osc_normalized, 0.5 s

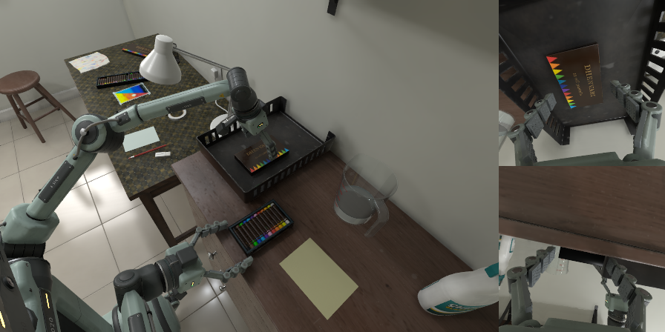R 523 -74 966, 94 0 -34, 0 100 0, 99. L 741 124 1006, 28 0 -96, -4 100 -1, 104. Camera 407 -307 1579, 35 52 -78, 82 -57 0

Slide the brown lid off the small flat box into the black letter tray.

[-0.176, -0.003, 0.100, 0.009, 0.097, 0.000, -0.87, -0.216, 0.024, 0.508, 0.000, 0.000, 0.000, -0.80]
